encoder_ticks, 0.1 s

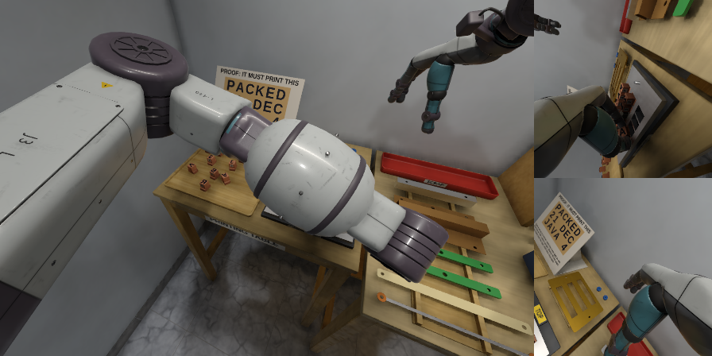R joints 87 64 -28 119 -116 94 -142, 685 -369 254, 0 0 -100, 100 0 0, 119, tips 21 -14 152, 30 130 154, 6 130 154. L joints 127 -2 -110 120 47 -115 83, 543 -131 42, 30 62 -73, -92 39 -4, 7, tips 21 -39 153, 23 -77 155, 9 -54 93. Torso joints 342. Base. Head -3 46. Camera 243 -4 493, 70 -3 -72, -5 -100 0
3039,2781,1733,3402,734,3122,431,119,21,-14,152,30,130,154,6,130,154,3492,2027,794,3408,2582,745,2988,7,21,-39,153,23,-77,155,9,-54,93,342,0,0,2048,2016,2569

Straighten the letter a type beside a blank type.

3039,2781,1733,3402,734,3122,431,119,21,-13,152,30,130,154,6,130,155,3492,2027,794,3409,2582,745,2989,3,22,-42,152,24,-73,154,9,-54,91,342,0,0,2048,2016,2569
